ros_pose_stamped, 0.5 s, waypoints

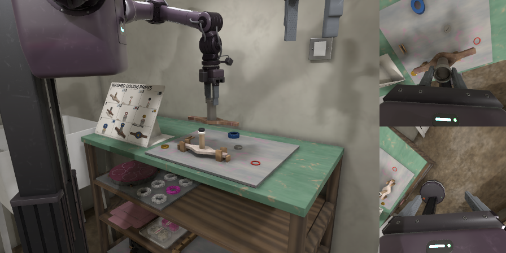R 475 -253 1277, 0 0 -100, 0 -100 0, 110. L 417 281 1067, 0 0 -100, 33 -94 0, 43. Camera 211 -698 1253, 11 95 -27, 99 -13 -4
right_pose: {position: {x: 0.4747, y: -0.2533, z: 1.2769}, orientation: {x: -1.000, y: 0.000, z: 0.001, w: 0.000}}
right_gripper: {position: 0.1100}
left_pose: {position: {x: 0.4171, y: 0.2806, z: 1.0669}, orientation: {x: 0.986, y: 0.167, z: 0.002, w: 0.000}}
left_gripper: {position: 0.0433}

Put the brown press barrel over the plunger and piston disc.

right_pose: {position: {x: 0.4749, y: -0.2532, z: 1.2765}, orientation: {x: -1.000, y: 0.001, z: 0.001, w: 0.001}}
left_pose: {position: {x: 0.3712, y: 0.2738, z: 1.0578}, orientation: {x: 0.986, y: 0.166, z: -0.002, w: 0.000}}
left_gripper: {position: 0.0333}
